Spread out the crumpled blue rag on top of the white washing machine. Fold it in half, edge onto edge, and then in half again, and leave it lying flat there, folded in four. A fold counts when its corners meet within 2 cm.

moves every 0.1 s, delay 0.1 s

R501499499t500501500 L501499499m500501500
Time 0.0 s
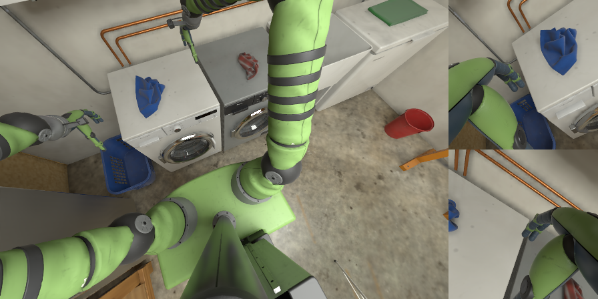C569 R461622422500600500459500591118t515472641i523610644m506610644e529528331 L378631318500600500541500409118t515527641i523390644m506390644e406519220

R499501496500499500500t500504502i500495500m500495500 L499500503500501500500t500496502i500505500m500505500
R496504492500498500500t500505502 L496502509500502500500t500495502
R490510485500495500500t500510501i500490500m500490500 L490505520500505500500t500491501i500510500m500509500
R485516476500491500500t500510503i500488500m500488500 L484509531500509500500t500490503i500512500m500512500
R480522469500488500500t500511500i500488500m500488500 L478512541500512500500t500490501i500512500m500512500
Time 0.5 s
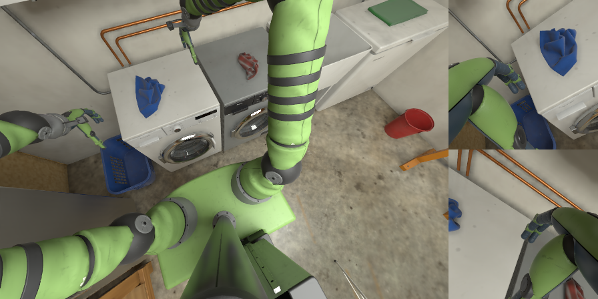C569 R460623420500600500457500590110t515479643i523604644m506604644e529528331 L377632321500600500540500408111t515521643i523396644m506396644e404519222

R476526464500487500500t500512500i500488500m500488500 L474514548500513500500t500488500i500512500m500512500
R474528461500486500500t500511500i500488500m500488500 L471514552501514500500t500488500i500512500m500512500
R473529459500486500500i500488500m500488500 L470515554501514500500t500495499i500512500m500512500
R474528459500486501500i500488500m500488500 L471515553501514501500t500497500i500512500m500512500
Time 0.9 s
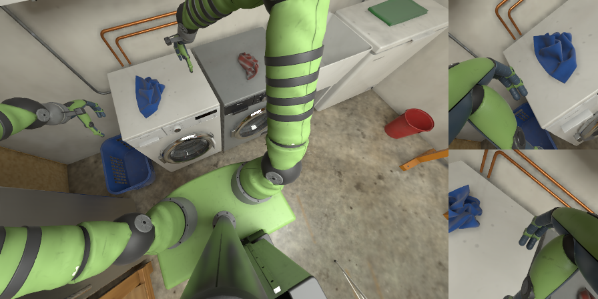C569 R454630410500600500446500584078t515494644i523587644m506587644e527528330 L370636334501600499528499404078t515506644i523413644m506413644e394523235

R475527461500486501500i500488500m500488500 L473514551501514501500t500496498i500512500m500512500
R479523466500488501500t500505499i500488500m500488500 L477512544501512501500t500493499i500512500m500512500
R483518473500490500500t500506501i500495500m500495500 L482509535501510500500t500493501i500505500m500505500
R489512482t500510501i500496500m500495500 L488506523t500489501i500504500m500505500
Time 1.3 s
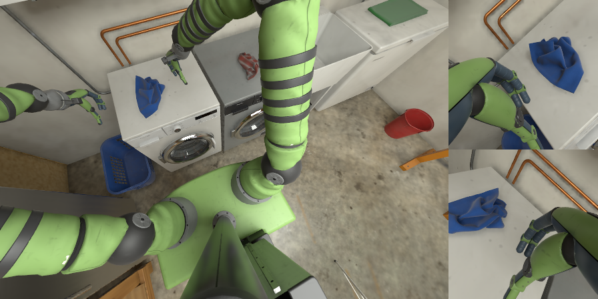C569 R445639399500600500434500575059t515497645i523571644m506571644e523528329 L361640350500600499513499401059t515503645i523429644m506429644e380532247

Rt500511501 Lt500488502
R499502495t500511501i500498500 Lt500488501i500502500
Rt500503500i500497499m500498499 Lt500496500i500504499m500502499
Rt500512501i499491497m500495498 Lt500487501i499510497m500505498
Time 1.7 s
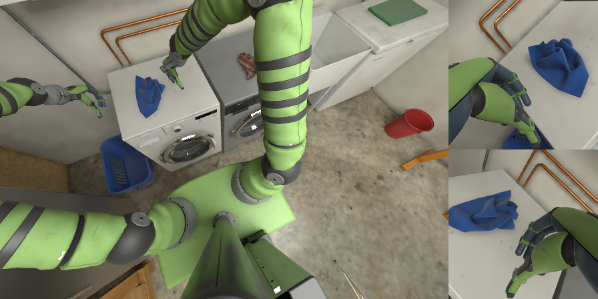C569 R442642394500600500430500572043t515509646i523567644m506567644e521529328 L358642356500600500508500400041t515489646i523433644m506433644e375537251

Rt500504500i500501500m500501500 Lt500497500i500499500m500499500
Rt500510501i500497500m500499500 Li500496501m500498501
Rt500499500i501505502m500503501
hold
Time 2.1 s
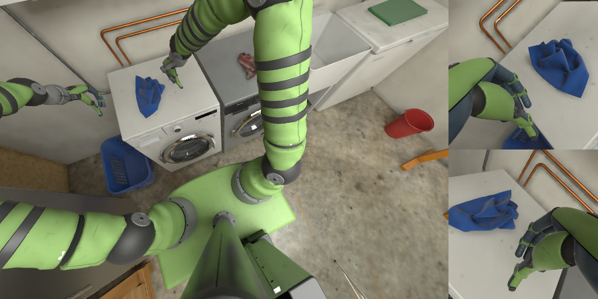C569 R443642394500600500430500572032t515517647i523564643m506565643e520529329 L358642356500600500508500400034t515483647i523435643m506434643e375537251

R502498499 L502498499
Ri500501500
hold
L502498499
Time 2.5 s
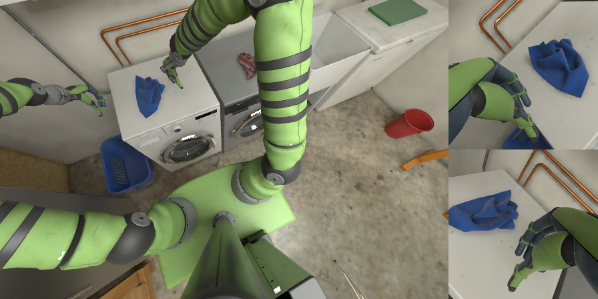C569 R443642394500600500430500572036t515516647i523566644m506567643e521528329 L358642356500600500508500400035t515484647i523434644m506434644e375537251

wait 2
R496501498 L502500506501502501500
R489504497500501500500 L504503515501503501500
R477508494500502500500 L506506531502506501500
R467513492500504500500 L508510544502508502500
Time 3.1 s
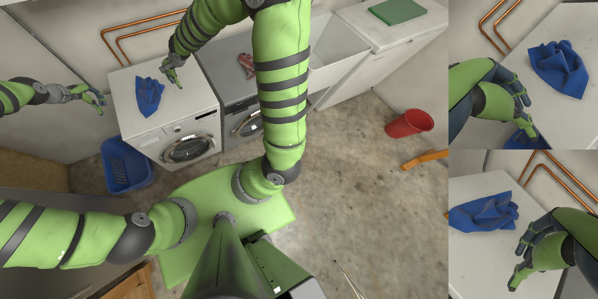C569 R441642394500600500431500572036t515516647i523566644m506567643e520529329 L359642358500600500506500400035t515484647i523434644m506434644e375537252

R459516489500505500500 L509512555503510502500
R454517488500505500500 L510514562503512503500
R452518487500505500500 L511514565503512503500e483542548
R451518487500505500500 L512514566504512503500e485545549
